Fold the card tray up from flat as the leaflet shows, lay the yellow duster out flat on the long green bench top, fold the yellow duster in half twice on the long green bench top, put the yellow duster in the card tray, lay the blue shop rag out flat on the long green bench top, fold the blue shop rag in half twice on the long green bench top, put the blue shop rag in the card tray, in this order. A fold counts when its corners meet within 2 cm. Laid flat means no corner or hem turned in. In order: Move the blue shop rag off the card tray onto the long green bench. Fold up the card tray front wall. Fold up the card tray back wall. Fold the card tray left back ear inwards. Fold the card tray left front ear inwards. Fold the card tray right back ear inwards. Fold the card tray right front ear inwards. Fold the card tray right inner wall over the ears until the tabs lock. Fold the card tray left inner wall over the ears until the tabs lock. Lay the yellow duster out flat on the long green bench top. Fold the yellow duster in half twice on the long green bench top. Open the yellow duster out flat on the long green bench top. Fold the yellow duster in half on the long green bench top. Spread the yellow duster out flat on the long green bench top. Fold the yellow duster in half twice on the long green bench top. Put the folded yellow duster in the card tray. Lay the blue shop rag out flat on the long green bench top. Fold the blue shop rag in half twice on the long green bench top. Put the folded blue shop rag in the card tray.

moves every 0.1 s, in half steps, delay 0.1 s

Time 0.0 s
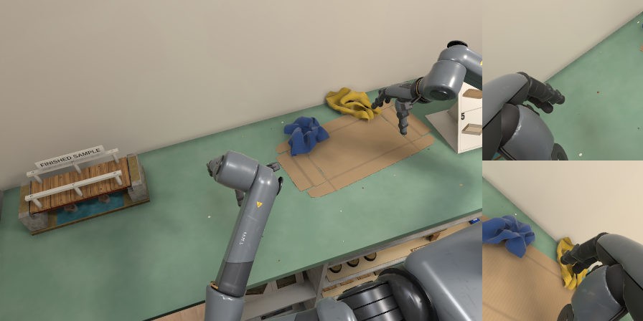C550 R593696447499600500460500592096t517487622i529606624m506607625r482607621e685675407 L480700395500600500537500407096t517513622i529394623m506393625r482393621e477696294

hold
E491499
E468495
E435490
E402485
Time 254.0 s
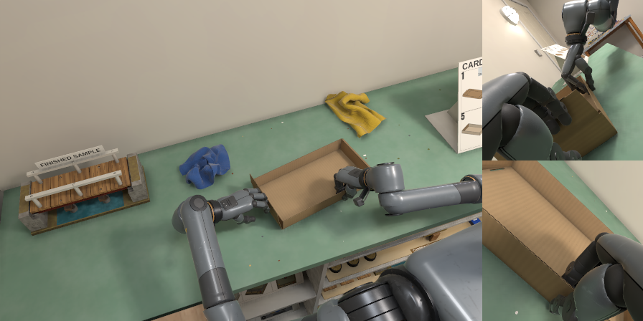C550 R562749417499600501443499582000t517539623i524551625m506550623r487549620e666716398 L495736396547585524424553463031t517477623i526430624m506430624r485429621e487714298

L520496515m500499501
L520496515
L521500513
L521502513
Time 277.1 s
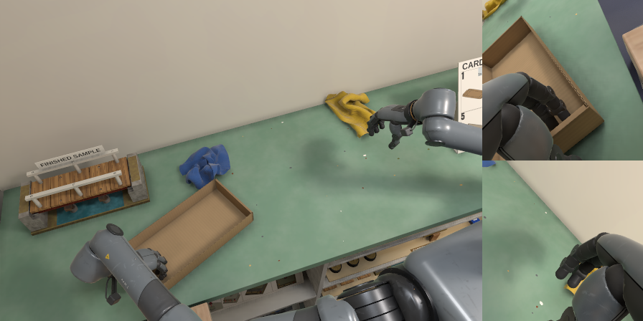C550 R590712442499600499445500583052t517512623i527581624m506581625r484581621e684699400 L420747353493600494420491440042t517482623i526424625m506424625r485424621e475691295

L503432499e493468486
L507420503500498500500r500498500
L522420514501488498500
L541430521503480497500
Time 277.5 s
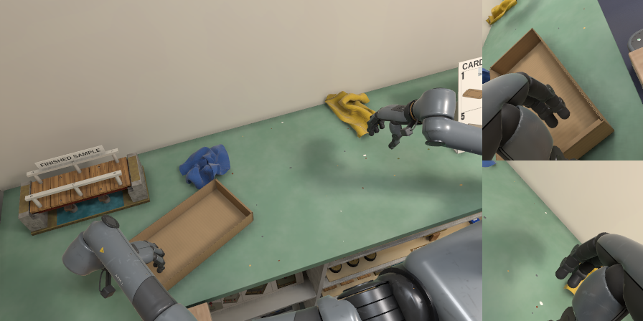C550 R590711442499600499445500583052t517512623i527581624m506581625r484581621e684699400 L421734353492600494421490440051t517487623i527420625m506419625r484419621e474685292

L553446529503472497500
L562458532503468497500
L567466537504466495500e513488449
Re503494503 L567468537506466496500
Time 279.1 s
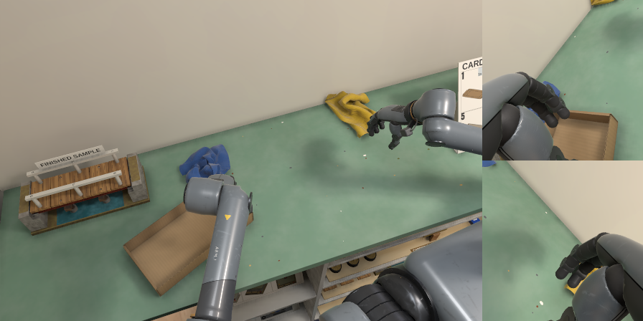C550 R590712441499600499445500583052t517512623i527581624m506581625r484581621e685699400 L478706385500600499490499401051t517487623i527420625m506419625r484419621e477670273

L560492538501490498500
L545492527500492500500e503426529
L534494523502492501500e497468527
L529494523503492499500
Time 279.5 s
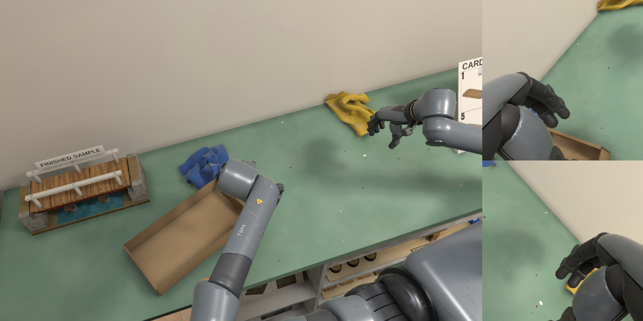C550 R590712442499600499445500583052t517512623i527581624m506581625r484581621e685698400 L492704393500600499498499400051t517487623i527420625m506419625r484419621e476653281

L532496522501494498500
L522498516500496500500
L510498508
hold
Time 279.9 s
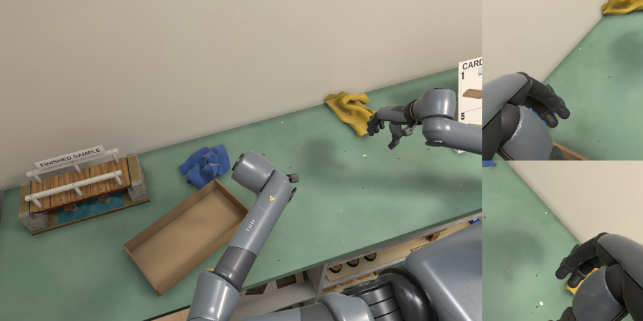C550 R590712442499600499445500583052t517512623i527581624m506581625r484581621e685698400 L498703398500600499503499400051t517487623i527420625m506419625r484419621e473660287

hold
hold
hold
R512502518 L510502508500502500500
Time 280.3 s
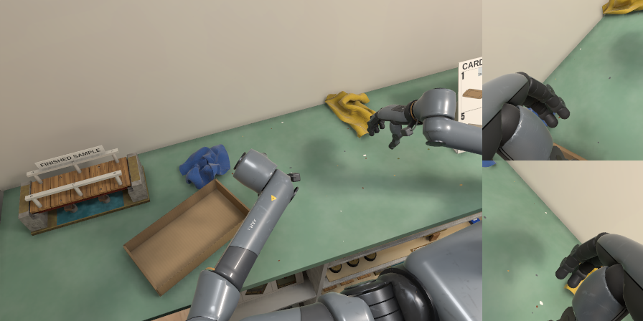C550 R590712442499600499445500583052t517512623i527581624m506581625r484581621e685698400 L498703398500600499503499400051t517487623i527420625m506419625r484419621e473661287

R528504537 L522504520500506500500
R540508555 L535506532500510500500
R547512569 L542506539500512500500
R551512575 L546508541500512500500
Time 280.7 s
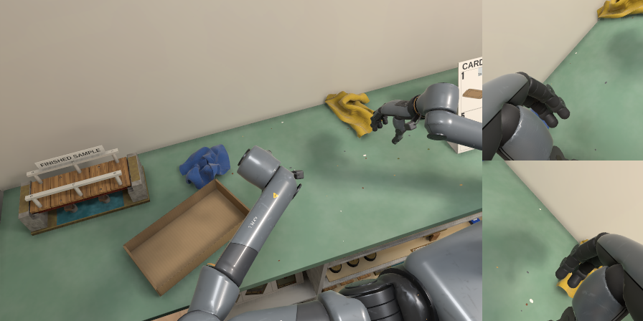C550 R595712448499600499445500583052t517512623i527581624m506581625r484581621e687697398 L502704401500600499499499400051t517487623i527420625m506419625r484419621e471668293

R551510575 L544510540500512500500
R552510573503502499500 L544508540500512500500
R552510573 L544506540502512501500
R552512573 L544508540503512499500
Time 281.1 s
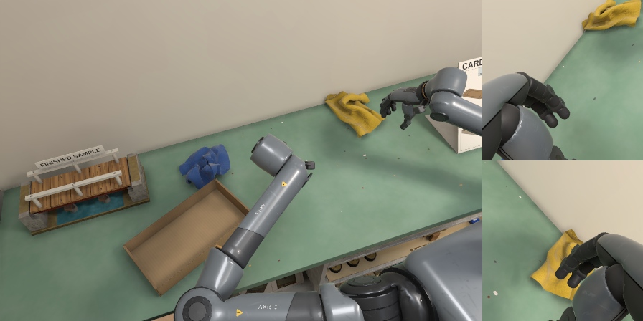C550 R606715465500600499445500583052t517512623i527581624m506581625r484581621e690696397 L512706410500600499490499401051t517487623i527420625m506419625r484419621e471677307

R552510573 L544508540501512498500
R548508567 L541508537500510500500
R543506559 L535506532500510500500
R533506546 L527506524500508500500
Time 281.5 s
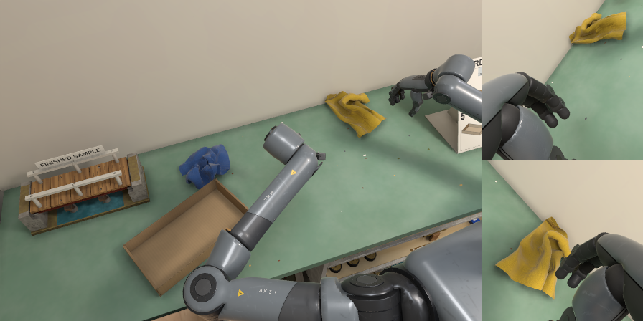C550 R617717480500600499445500584052t517512623i527581624m506581625r484581621e690694398 L521707419500600499482499402051t517487623i527420625m506419625r484419621e474682319

R524502531 L519502517
R511500515 L510500508502502501500
L504500502
hold
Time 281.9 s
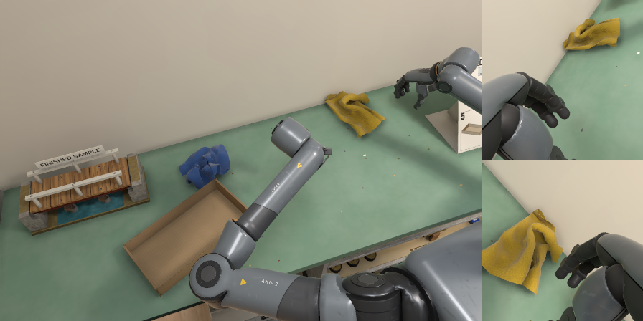C550 R622718488500600500445500584052t517512623i527581624m506581625r484581621e689693399 L526708423500600499478499403051t517487623i527420625m506419625r484419621e475684325

hold
R500500500
hold
Lt500501500i500498500
Lt500506501i501492501m500511495r500506498
Lt500515501i502484501m500526481r502523489
